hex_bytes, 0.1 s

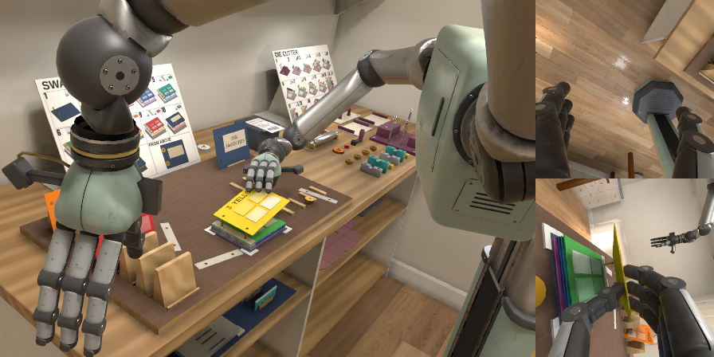R 55 517 1019, -14 3 -99, -14 -99 -1, 0, tips 0 -8 144, 23 7 146, 0 8 146, -23 6 146. L -122 341 409, 0 100 0, 16 0 99, 126, tips 0 76 145, 23 -74 147, 0 -74 147, -23 -74 147. Base. Camera 610, 6 43 90, 99 -14 0

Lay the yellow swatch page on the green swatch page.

7FB7DE7FD800800800FFD800800800800800800800800800800800800800800800800800800000800800800800800800800800800800800800800800800
